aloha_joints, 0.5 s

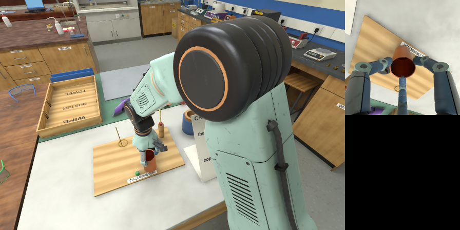R joints -15 21 112 -2 42 -74, 433 119 112, 0 0 -100, 0 100 0, 51, tips 0 -33 146, 30 18 146, -29 17 146. Torso joints 321. Base. Camera 45 177 679, 68 -29 -67, -40 -92 0
[-0.270, 0.371, 1.963, -0.028, 0.741, -1.283, 0.36, 0.000, -0.033, 0.146, 0.030, 0.018, 0.146, -0.029, 0.017, 0.146, 0.321, 0.000, 0.000, 0.000]

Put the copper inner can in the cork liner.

[-0.128, 0.300, 1.822, -0.012, 0.952, -1.438, 0.26, 0.000, -0.015, 0.140, 0.008, 0.005, 0.137, -0.008, 0.004, 0.137, 0.321, 0.000, 0.000, 0.000]
